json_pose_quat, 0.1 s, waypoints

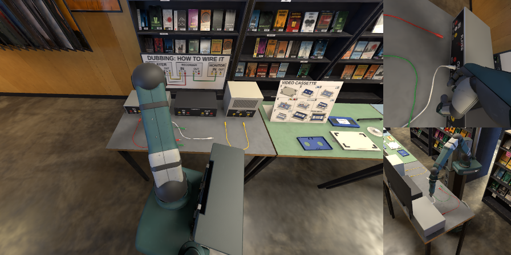R 315 -478 94, -45 4 -89, 80 -42 -43, 13, tips 17 27 107, 17 67 108, 6 43 75. Base. Head -75 52. Camera -40 100 750, 17 -60 -78, -96 -27 0
{"arm": {"position": [0.315, -0.478, 0.094], "rotation": [0.142, -0.823, -0.518, 0.184], "gripper": 0.013, "thumb": [0.017, 0.027, 0.107], "index": [0.017, 0.067, 0.108], "middle": [0.006, 0.043, 0.075]}, "base": [0.000, 0.000, 0.000], "head": [-1.302, 0.899]}

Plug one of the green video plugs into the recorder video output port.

{"arm": {"position": [0.283, -0.471, 0.085], "rotation": [0.117, -0.883, -0.429, 0.150], "gripper": 0.014, "thumb": [0.016, 0.025, 0.106]}, "head": [-1.299, 0.899]}
